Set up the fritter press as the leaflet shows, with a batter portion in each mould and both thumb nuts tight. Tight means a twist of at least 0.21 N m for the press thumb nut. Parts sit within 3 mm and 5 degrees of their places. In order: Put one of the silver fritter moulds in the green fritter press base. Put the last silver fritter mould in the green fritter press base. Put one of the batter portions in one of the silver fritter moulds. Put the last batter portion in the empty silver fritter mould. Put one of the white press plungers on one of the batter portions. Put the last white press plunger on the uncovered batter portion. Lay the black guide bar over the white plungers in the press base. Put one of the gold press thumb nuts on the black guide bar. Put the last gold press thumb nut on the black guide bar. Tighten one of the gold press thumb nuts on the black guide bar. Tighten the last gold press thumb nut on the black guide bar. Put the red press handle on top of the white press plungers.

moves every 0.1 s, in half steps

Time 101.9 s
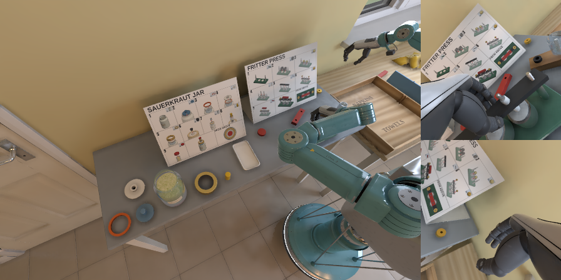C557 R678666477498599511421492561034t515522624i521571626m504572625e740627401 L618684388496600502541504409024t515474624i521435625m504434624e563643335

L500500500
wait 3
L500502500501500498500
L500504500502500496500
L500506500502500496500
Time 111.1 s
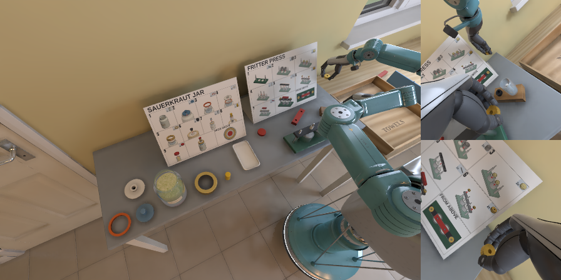C557 R650681466499600500435500576021t516529624i522564626m504566625e724632404 L658680402501600500542500409019t516470624i521438625m504434625e600634352

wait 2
R500500500
hold
R500498500 L500496500
R499482493500496500500 L495480497500498500500e496478503
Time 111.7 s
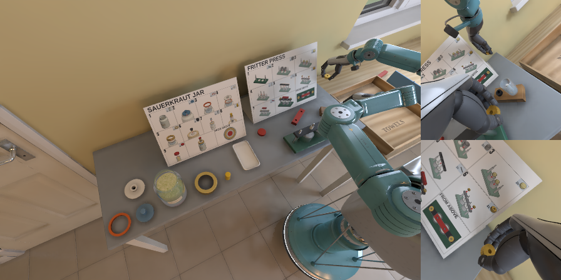C557 R650681466499600500435500576021t516529624i522564626m504566625e724632404 L658680402501600500542500409019t516470624i521438625m504434625e600634352

R499466484500488500500 L488462494500496500500e487458503
R495464470500478500500 L464452483500494500500e464444500
R493472458500468500500 L439452475500494500500e441446492
R492478451500464500500 L416466470500494500500e423452483
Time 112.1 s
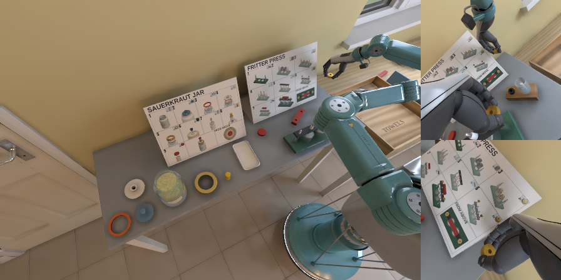C557 R649674459499600500422500563021t516529624i522564626m504566625e728630404 L648670398501600501546500411018t516470624i521438625m504434625e593624352

R493482449500464500500 L405482467500492500500e414456474
R494492447500464500500 L399494464497492501500e409476467
R494496447500462500500e517498498 L399498464497494501500e408492459
R493496449500462500500 L402500463500494500500e414498453
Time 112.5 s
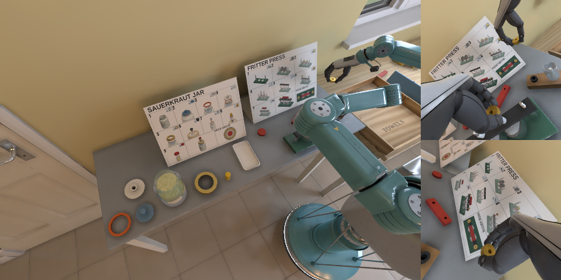C557 R648672448499600501408499539021t516529624i522563626m504566625e732630404 L627669391501600501550500414018t516470624i521438625m503434625e573618345

R493496449500462500500 L405500462500494500500
R492500446498462499500 L405502462497492501500
R491502448498464499500 L407504463497492501500t500483494m501509496
R492502451498464499500 L410508465499494502500
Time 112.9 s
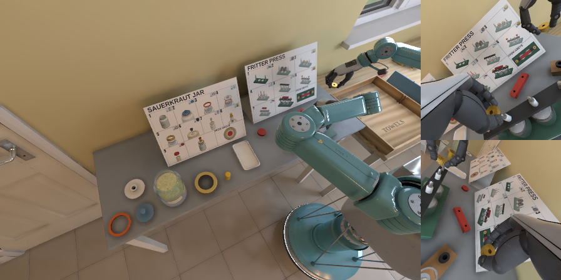C557 R646672437500600500401499513021t516529624i522563626m504566625e733631403 L607669383501600500555500416019t515470624i521438625m504434625e556619332

R493502449498462499500 L417514469499494502500e441504436
R493500449500462500500 L440522476500494500500e461506453
R493498449500464500500 L464524486500496500500
R493498449498464499500 L485516494
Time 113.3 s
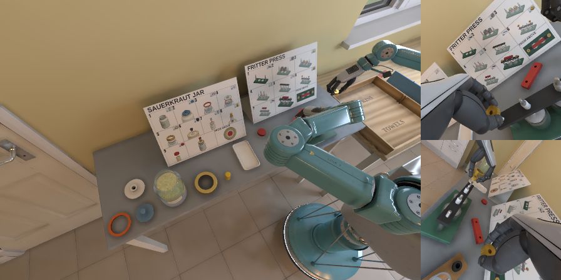C557 R645672426500600500401500486021t516529624i522563626m504566625e733632403 L596674378500600501557500418019t515470624i521439625m504434625e547621322

R493498449498462499500 L494504499499498502500
R494498447500462500500 L500500500
R494498447500464500500
R493500449500464500500e486498502
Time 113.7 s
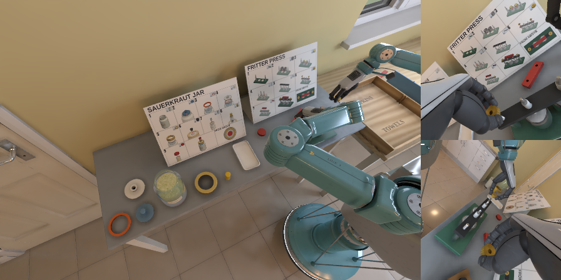C557 R643672415500600500409500459021t516529624i522563626m504566625e730634404 L596674378500600500558500419019t515470624i521439625m504434625e547621322

R493502449498462499500
R493502449498462499500
R492504451500464500500
R493506453500464500500 L500500500
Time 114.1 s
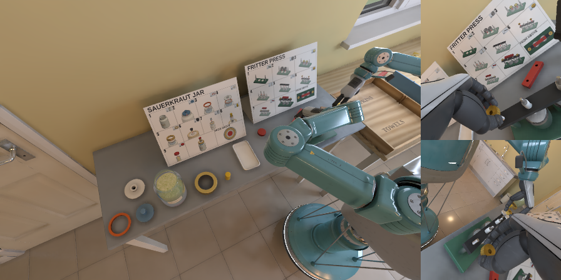C557 R642673404500600500423500436021t516529624i522563626m504566625e726634404 L596674379500600500558500419019t515470624i521439625m504434625e547621322

R493508456500466500500
R495510466498474499500
R495508475498484499500
R498506486500492500500
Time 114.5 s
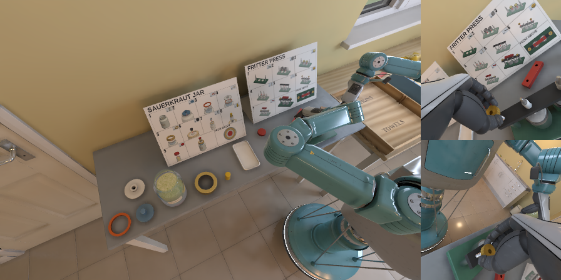C557 R641675397500600500435500424021t516529624i522563626m504566625e722636404 L596674378500600500558500419019t515470624i521439625m504434625e547621322

hold
hold
hold
R499510502498500499500 L498508499
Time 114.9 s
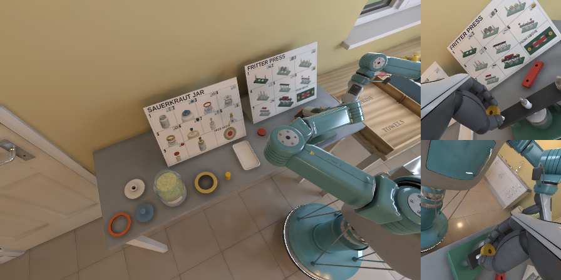C557 R641675397500600500436500423021t516529624i522563626m504566625e722636404 L596674378500600500558500419019t515470624i521439625m504434625e547621322

R500518500 L496514500499502497500
R500522500 L496518500
R500520500 L498516499500500500500
R500520500 L500516500
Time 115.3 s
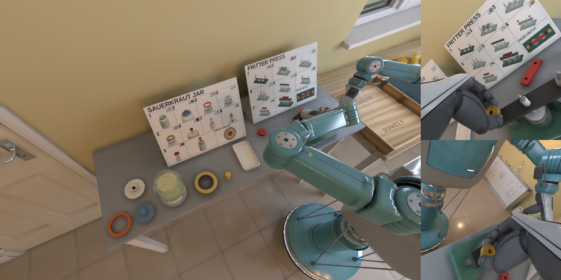C557 R641680397500600499436500423021t516529624i522563626m504566625e722638404 L595678378501600500557500418019t515470624i521439625m504434625e546623321

R500518500 L500516500
R500512500 L500516500
R500504500 L499514502
L499510502
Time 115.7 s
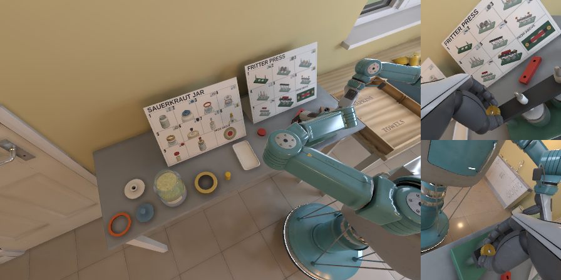C557 R641681397500600499436500423021t516529624i522563626m504566625e722640403 L595681379501600500557500418019t515471624i521439625m504435625e546625321

hold
hold
R500500500500542500500t501523492i499484494m501491496e537492499 L499502497500542500500t501478493i499510496m501509497
R498500499501584498500t502529489i498480492m501489496 L500502496500584500500t501472489i499514494m501511495
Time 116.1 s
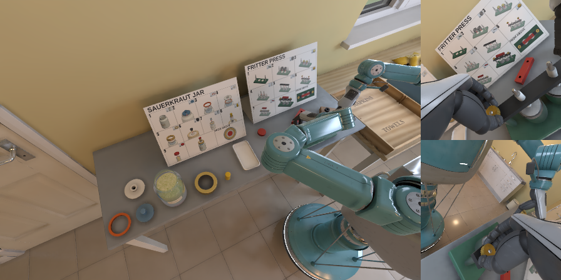C557 R641682397501600499422500438021t515529624i522563625m504566625e725639403 L595681378500600500540500408018t516471624i521439625m504435624e545625318

R498500499502598501500t503530488 L498502495500600500500t501471489i499515494m501511495e456488419
R498500499502596501500 L498502495500598500500t501470488i499516494m500512495
R497500501499592502500e531508491 L498502495500592500500e477482445
R497500501499588502500m501488495 L497502496501588498500
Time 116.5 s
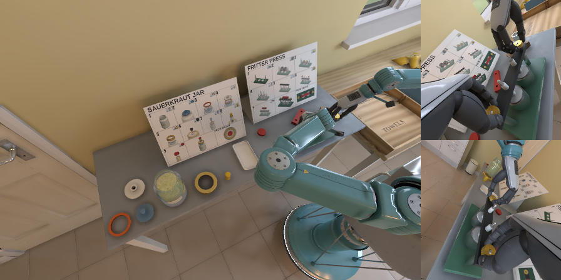C557 R640682396500600499400500501020t516529624i520563625m504566625e735638402 L596681377500600499472499404018t516470624i520439625m503435624e537622304

R499500502500584500500 L496502498501584498500t501471489e494480481
R498502504500580500500 L496502500501580498500
R498502504500578500500 L495502502500578500500
R499502502500582500500 L495502502500580500500e507514522
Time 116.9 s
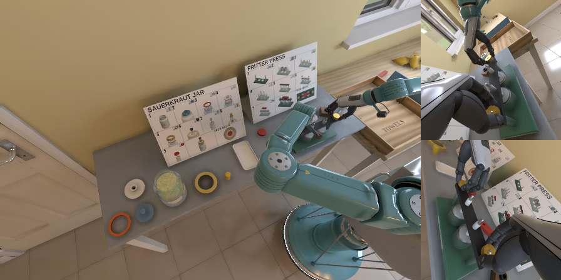C557 R639682397500600500417500556020t516530624i520563625m505566625e732641402 L595681376500600499424499435017t517470624i520439625m503435624e537620303

R499502502500586500500 L495502502501586498500
R499500502501584498500e423510505 L495502502501584498500
R499500502501570498500 L496500503501572498500t499471488
R500500500501558498500e441500501 L496500503500560500500
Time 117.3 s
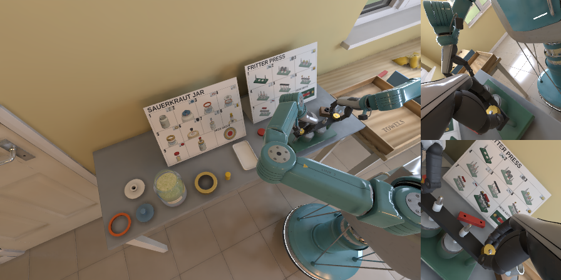C557 R639682397499600500460499592020t516530624i520563625m505566625e717644402 L594681376501600499401501486017t517469624i520439625m503435624e540625311

R502500501500552500500e449486503 L498500504502554501500
R502502501498558499500t501529489e444466505 L498502504502560501500e527502548
R502500501498578499500e427444503 L497502505500578500500t498472488
R502500501499596497500e413414498 L497502505500596500500
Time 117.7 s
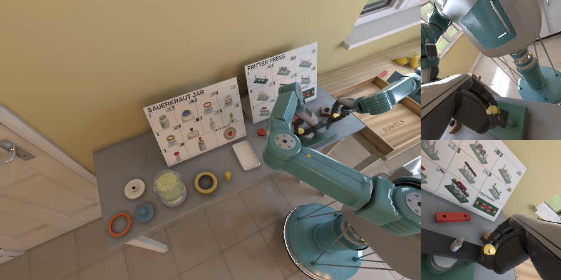C557 R638682398499600500510500600020t517530624i520563625m505566625e705638403 L594681376500600499407501535017t517469624i520439625m503435624e546626321

R502500501499602497500e412404491 L497502505502604501500
R504500500499588497500t500518494i500488496m500493498e435424487 L500502504502590501500t498483494i500510496m501507497
R504500500498552499500t500503500i500498500m500499500e461456489 L502502505500552500500t500497500i500502500m500501500
Rt500499500i500501500m500501500 Lt500501500i500499500m500499500
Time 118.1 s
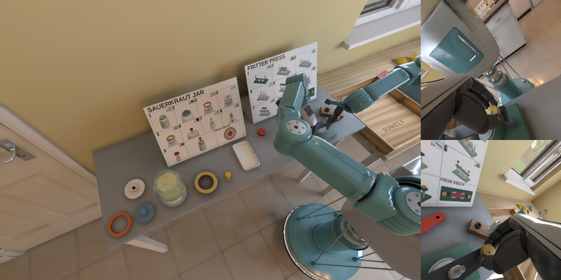C557 R639681398500600501557499582023t517528625i520564626m505566625e691623401 L593681376501600500436501577020t517471624i521438625m503434624e556626333

Rt500499500i499501500m500502500e496482498 Lt500501500i500498500m500499500
R501502498498482499500t500499499i499502499 L502502501500484500500t499501500i500498500m500498500
R502502496498442499500t499499500i499502500m500503500e531474509 L504502500500442500500t499502500i500498500m500497500
R503500495498408499500t499493500i500508500m500507500 L504500500500408500500t499508500i500492500m500492500
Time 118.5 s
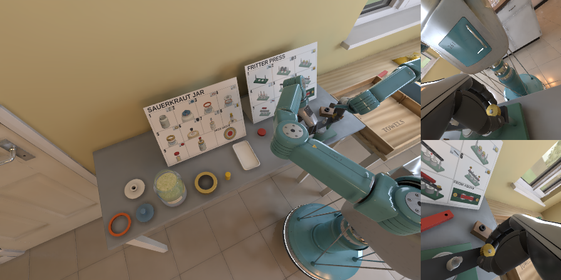C557 R639682398500600500533500594028t517526624i519567625m505569625e693619402 L593682376500600500417500556026t517474624i521435625m503431625e554626330

R500498496500394500500t498488500i501512500m500510500e577468517 L504498500500396500500t499514500i500485500m500489501e439498426
R502498496499392502500t499491500i501509500m500507500 L504498502500394500500t499511500i500486500m501492501
R504500497497394501500i501504500e603480510 L504498502500392500500t499505500i500494500m501497500
R503500499498396499500 L502500501501396498500t499500500
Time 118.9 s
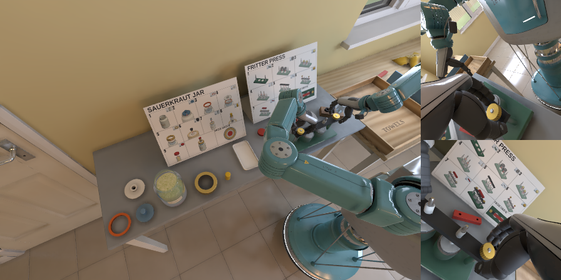C557 R639682397500600500457500590046t516516624i521577625m505578625e712613405 L594682377499600499402499482048t516485624i521421625m504423625e542625314

R501498498500404500500 L502498501501404498500i500502500e470472437
R502498501499412502500 L499500502501412498500e481456454
R504500502497420501500 L499498502500420500500
R502500501497426501500e543486491 L500498500500426500500
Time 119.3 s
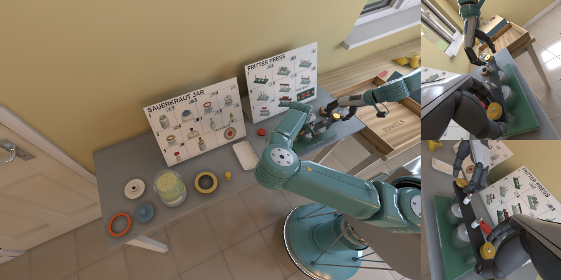C557 R640681397501600500412501547047t516516624i521577625m505578625e728612404 L594681377499600499431499428046t515484624i521423625m504423625e537617304

R500500500497430501500 L503500499501430498500
R499498502499434502500 L502500501501432498500e501482498
R501498503499436502500 L500500500500434500500
R500498504500436500500 L501500503500436500500
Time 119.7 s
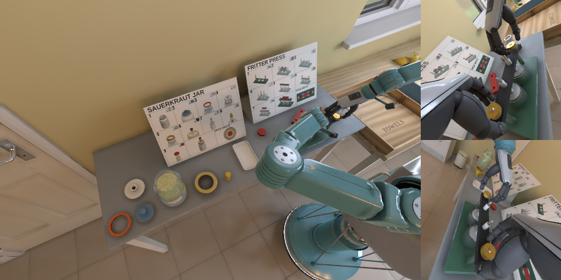C557 R640681397500600500400500500047t516516624i521577625m505578625e732609402 L594682377500600499473499404046t515484624i521423625m504423625e538613303

R498498504500434500500e496542507 L501498503502432501500
R498500499500426500500e494578511 L501500503502426501500
R502502501499420502500 L501500503500422500500
R504502502499412502500 L502500501500412500500e536504570
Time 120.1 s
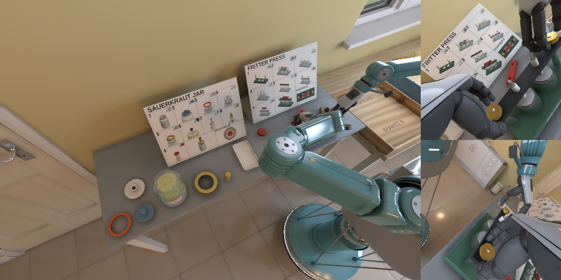C557 R640681397500600500414500448047t516516624i521577625m505578625e730620404 L594681378500600500527500404046t515484624i521423625m504423625e541616311

R500500500500402500500 L499500502500402500500
R500500500500394500500 L499500502500396500500e561508588
R499502502500392500500t499503500i500499500m499499500 L499500502498392499500t500499500i500501500e564504580
R499502502500392500500t499508500i500493500m499493500 L502502501497392501500t500493500i500506500m500506500e575476577
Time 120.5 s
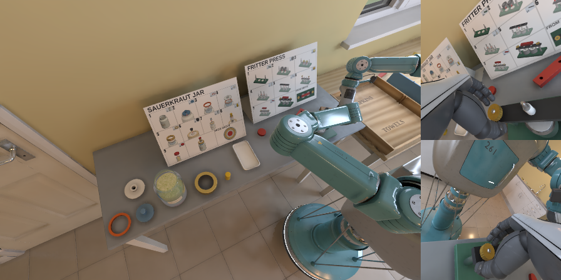C557 R640681398500600499474499403045t515517625i521576626m504577625e713626405 L594681378501600501586499450045t515483624i521423625m504423625e552617328

R498500499503394499500t500513500i500488500m500488500 L503502499497394501500t500488500i500512500m500511500e582446567
R500502500503424499500t500512500i500488500m500488500 L503500499499424502500t500488500i500512500m500511500e559452542
R499500502503466499500t500511500i500488500m500487500 L500498500499466502500t500489500i500512500m500511500
Rt500498500i500499500m500494500 Lt500500499i500501500m500499500
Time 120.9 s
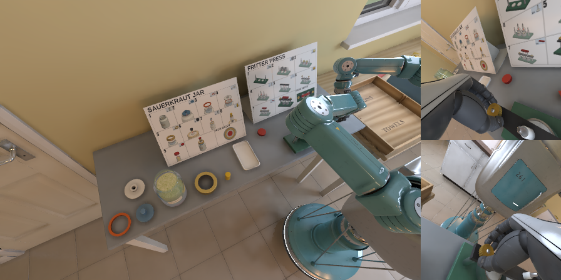C557 R640681397500600499518499402023t515527625i521565627m504564627e699626403 L594681378500600500600500492023t515473625i521435626m504434626e564609337

Rt500508498i500494498m500498499 Lt501492497i500505498m500501499
R501502503503502499500t501521493i500487495m501496497 Lt502479492i499512495m500504497
R501502503503532499500t502531488i499481492m501492495 L500500500500532500500t503472489i499519493m500508496
R500502500504574497500t503531487i499480492m501490495 L500500500500574500500m500508497
